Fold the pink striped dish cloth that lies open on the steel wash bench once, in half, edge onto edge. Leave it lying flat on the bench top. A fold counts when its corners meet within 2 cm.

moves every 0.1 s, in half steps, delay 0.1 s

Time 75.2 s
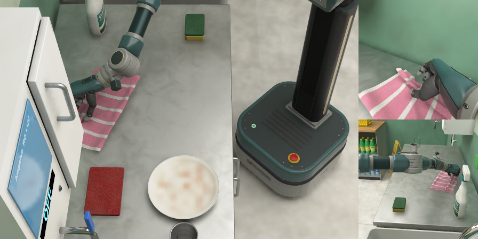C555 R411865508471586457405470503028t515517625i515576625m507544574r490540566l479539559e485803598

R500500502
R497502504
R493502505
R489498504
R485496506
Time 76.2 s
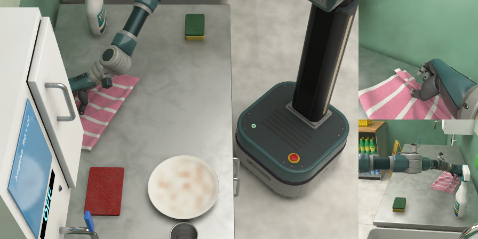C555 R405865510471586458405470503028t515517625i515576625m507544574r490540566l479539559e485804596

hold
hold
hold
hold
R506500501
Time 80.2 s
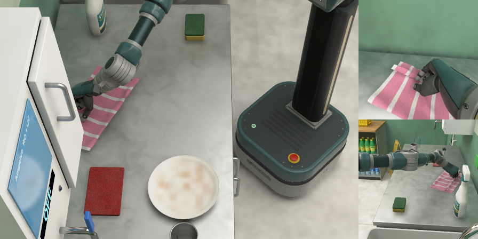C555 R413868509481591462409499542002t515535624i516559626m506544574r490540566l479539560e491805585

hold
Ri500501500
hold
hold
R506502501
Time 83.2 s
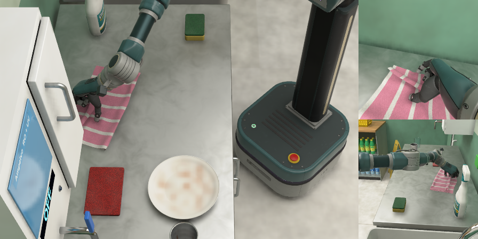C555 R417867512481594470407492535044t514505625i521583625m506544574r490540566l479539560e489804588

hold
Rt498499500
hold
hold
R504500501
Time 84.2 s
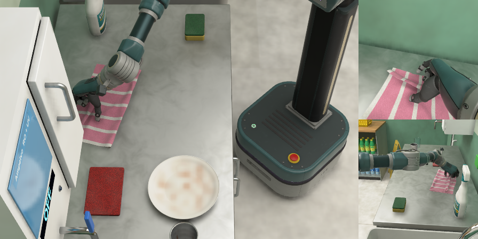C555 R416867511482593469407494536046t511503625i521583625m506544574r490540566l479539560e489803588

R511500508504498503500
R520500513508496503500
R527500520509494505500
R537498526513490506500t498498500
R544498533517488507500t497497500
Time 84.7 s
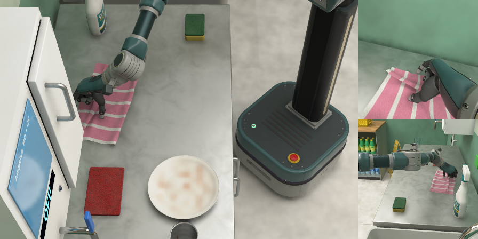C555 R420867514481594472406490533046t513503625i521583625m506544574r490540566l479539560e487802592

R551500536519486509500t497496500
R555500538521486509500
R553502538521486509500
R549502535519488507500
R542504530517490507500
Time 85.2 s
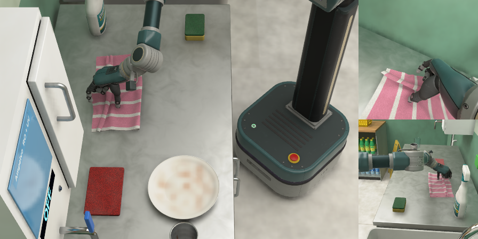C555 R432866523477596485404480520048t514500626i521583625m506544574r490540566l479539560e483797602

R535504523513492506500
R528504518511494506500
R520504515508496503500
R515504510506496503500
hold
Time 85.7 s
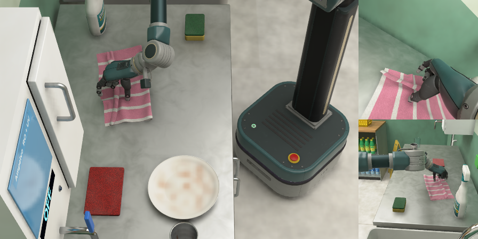C555 R438865528475596491404476513048t513501626i521583625m506544574r490540566l479539560e482795606

Rt497498499
hold
hold
R502492500t502496499i494497500
R503478496t502502499i494496500
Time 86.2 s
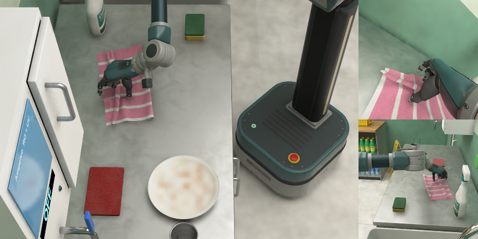C555 R438865528475596492404476512048t513500626i521583625m506544574r490540566l479539560e482795607

R504462484503494508500t502507499i495496500
R509454467504490513500t501509499i498495500
R512462447506486517500t501510500i500497500
R510476431506486517500t500511500
R506500428506484517500t500503500i500495499
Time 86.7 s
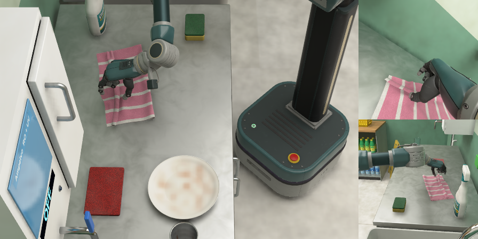C555 R439857520467594493406467504036t515509624i515577625m506544574r490540566l479539560e483792603

R506518432504486515500t501514499i502483497m500500498r500500498l500500498
R505532450503490510500t500501500i500501500m500499500r499500500l500500499
R505536468501496506500t500503500i500501501m500500501r500500501
R504532486i499509501m500500501r500500501l500500501
R505524495i499504500
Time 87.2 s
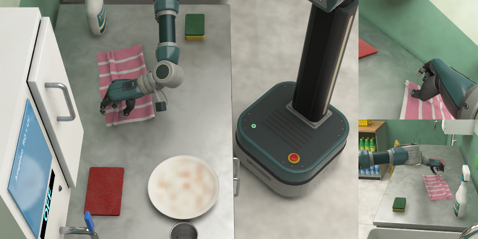C555 R439863507459591493409459495026t515517624i516573625m506543574r490540566l478539559e487796590

R504512499
R502504498
hold
hold
Rt500498500
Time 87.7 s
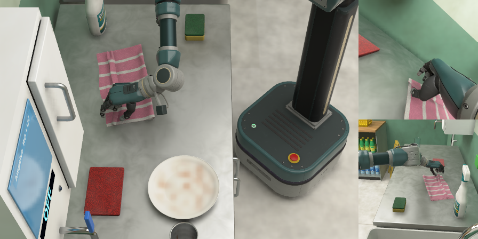C555 R439865507459591493409459495026t515519624i515576625m506543574r490540566l478539559e488798588

R502500500t501498500
R502496498
R499494496
R495494493t501498500
R489496492
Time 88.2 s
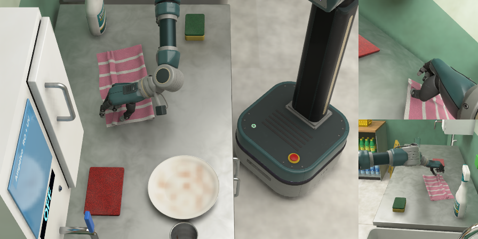C555 R439865506459591493409459495027t515517624i515576625m506543574r490540566l478539559e488798588

R485496494
R480496495t500501500
R479496495
R480498495
R480498495
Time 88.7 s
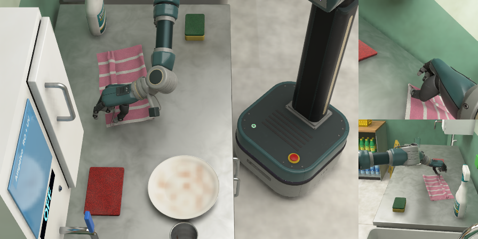C555 R434864504459591493409459495028t516517624i515576625m506543574r490540566l478539559e489799586

R484498498
R484498498
R490498501
R496498499
hold
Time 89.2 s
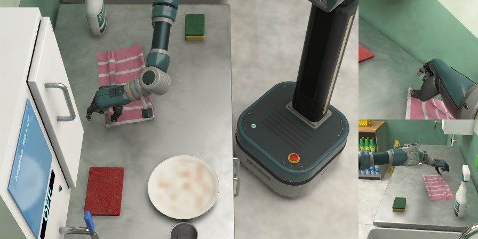C555 R430864504459591493409459495027t516517624i515576625m506543574r490540566l478539559e490800585

hold
hold
R505496509502496502500
R506496517506494503500
R505494533508494501500
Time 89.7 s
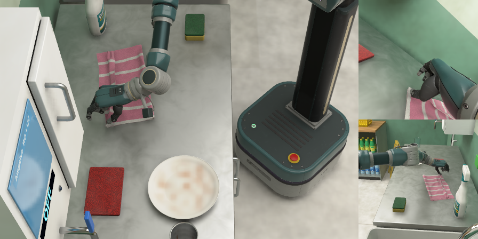C555 R430864504459591493409458493027t516517624i515576625m506543574r490540566l478539559e490799585

R508496542510494501500
R507496551510494501500
R506498553510492501500
R504498557510492501500
R500498559510492501500
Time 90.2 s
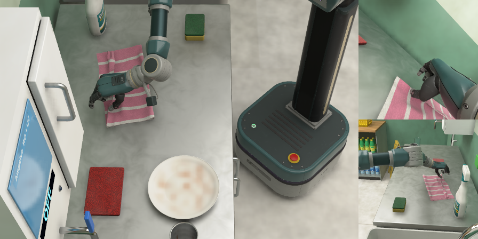C555 R431864516458591498411458485027t516518624i515576625m506543574r490540566l478539559e485795595

R495498562510494501500
R491500561508494501500
R491498563508496501500
R491498563506496501500
R492498566
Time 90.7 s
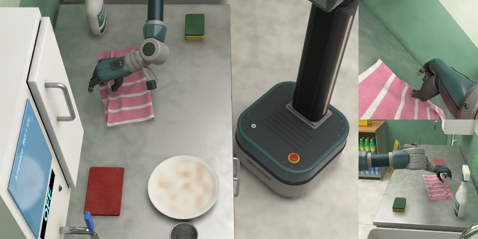C555 R428863532457590502412458477027t516518624i515576625m506543574r490540566l478539559e481792609

R492498566
R493498564
R493498560
R494498554
R495498546
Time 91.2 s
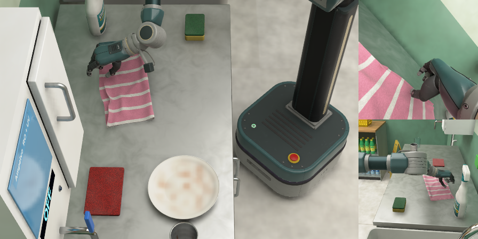C555 R426863547457590502412458476027t516518624i515576625m506543574r490540566l478539559e480790624

R498498528
hold
hold
hold
hold
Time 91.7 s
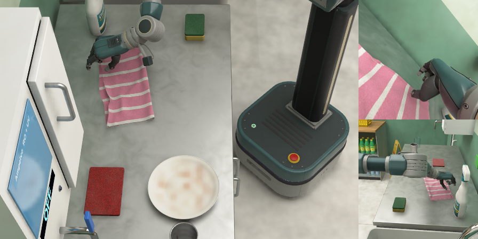C555 R425863552457590502412459476027t516518624i515576625m506543574r490540566l478539559e480790630

hold
hold
R502498500
hold
hold
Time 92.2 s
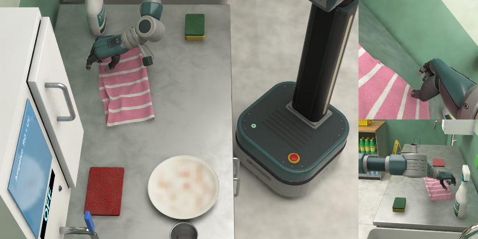C555 R425863552457590503412459476027t516518624i515576625m506543574r490540566l478539559e480790630

R508498489498502500500
R516496474494502499500
R525496455488504498500
R527496441486506498500
R528498431484508498500
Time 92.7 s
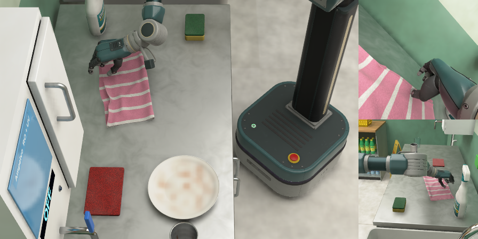C555 R428863546458591498411458480027t516518624i515576625m506543574r490540566l478539559e480791627

R527498427484508498500
R522500432484508498500e504508442
R515502440486506498500
R507502454492504499500
R501504468
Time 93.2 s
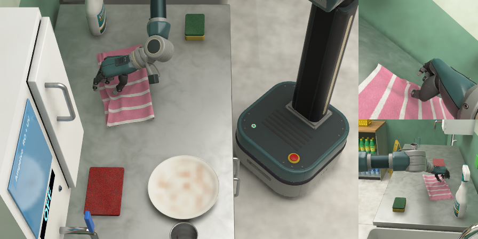C555 R433863529459591490410458491027t516518624i515576625m506543574r490540566l478539559e481793613

R491502480
R484502488
R479500493
R479500495
R484502498
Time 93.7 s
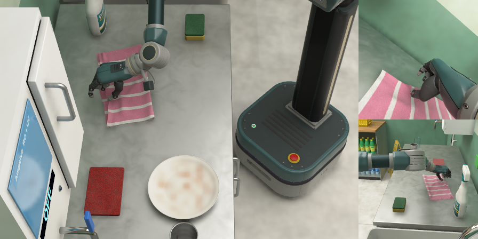C555 R429864525460591490409459492027t516518624i515576625m506543574r490540566l478539559e482795607

R492506497
R498504500
hold
R502496500
R503492496
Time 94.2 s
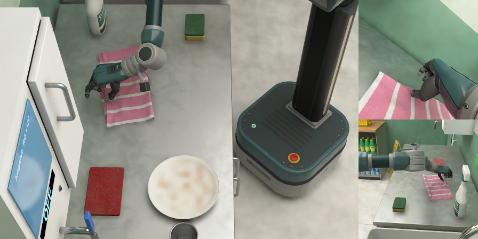C555 R427865525460591490409459492027t516518624i515576625m506543574r490540566l478539559e482796606

R505492482
R509494467
R509498453
R508498445
R509498441
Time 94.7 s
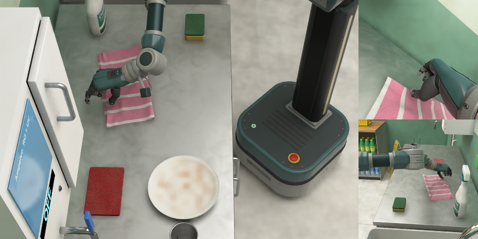C555 R427864518460591490409459492027t515518624i515576625m506543574r490540566l478539559e483796601

R509498441
R510496445
R511496451
R511502467
R506508485
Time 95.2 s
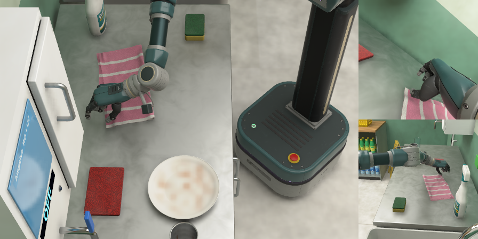C555 R429864504460591490409459492027t515518624i515576625m506543574r490540566l478539559e488799588

hold
hold
R502500500
hold
hold
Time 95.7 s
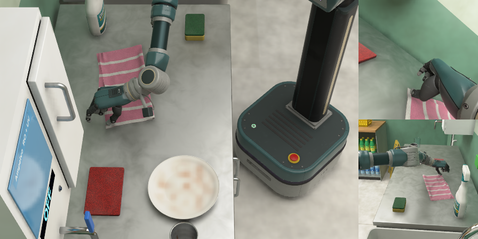C555 R429865503460591490409459492026t515518624i515576625m506543574r490540566l478539559e489800586

hold
R504486501t499492500i500506500
R508472501t499484500i500512500
R514456502500500500500t499481500i500514500
R522448503501500496500t500490500
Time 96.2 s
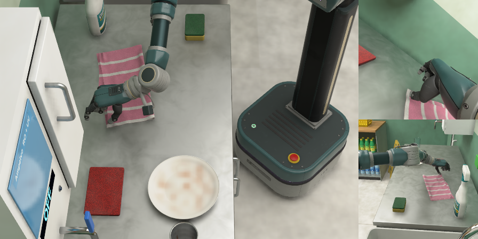C555 R430862503460591490409459492041t514508624i515584625m506543574r490540566l478539559e489799586

R534438505501500492500t500498500
R548434507504500486500t501502500
R563434511507502483500
R571436514507502483500
R579444513507502483500
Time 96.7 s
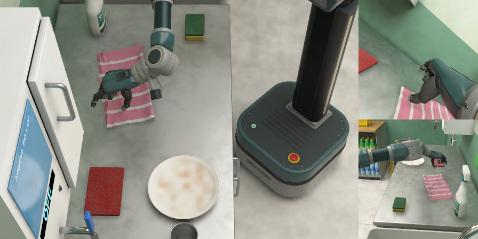C555 R441847505468595492406468491049t515503624i515591625m506543574r490540566l478539559e487789591

R579448513507502483500
R577456511507500483500
R569462510506500485500
R559470509506502487500
R547476509506502489500
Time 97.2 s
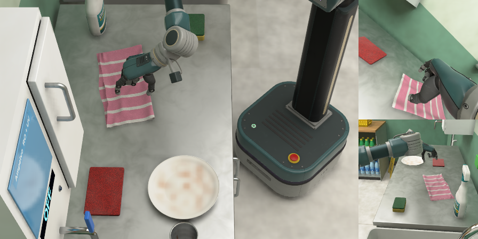C555 R459836508481598497402481491049t515503624i515591625m506543574r490540566l478539559e486780595

R532486505
hold
hold
hold
hold
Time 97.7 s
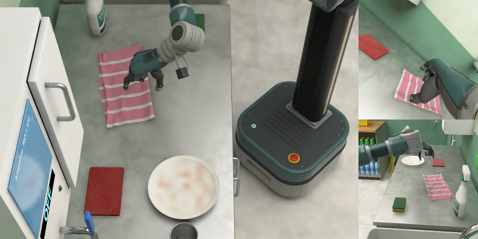C555 R464834509485599499402485491049t515503624i515591625m506543574r490540566l478539559e487778594

hold
hold
R504500499
hold
hold
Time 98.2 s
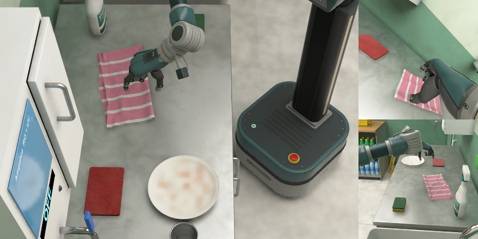C555 R464834509485599499402485491049t515503624i515591625m506543574r490540566l478539559e487778594

hold
hold
hold
hold
hold
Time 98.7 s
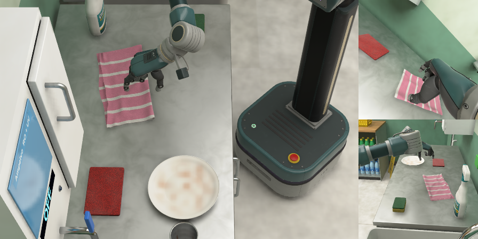C555 R464834509485599499402485491049t515503624i515591625m506543574r490540566l478539559e487778594

hold
hold
hold
hold
hold
